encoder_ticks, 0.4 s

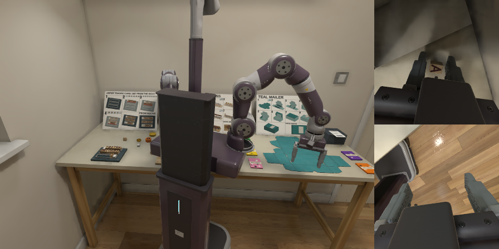R joints 74 -5 43 105 0 37 -75, 142 -477 147, 0 0 -100, 0 -100 0, 94. L joints 32 40 35 68 -30 28 73, 457 501 25, 5 31 -95, 98 -18 0, 35. Torso joints 683. Base. Camera -788 -321 674, 82 40 -41, 44 -90 1
2896,1988,2543,3246,2053,2466,1196,94,2416,2507,2447,2819,1705,2363,2879,35,683,0,0,2048

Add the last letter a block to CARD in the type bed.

2896,1988,2543,3246,2053,2466,1196,94,2416,2505,2446,2821,1706,2364,2878,16,683,0,0,2048
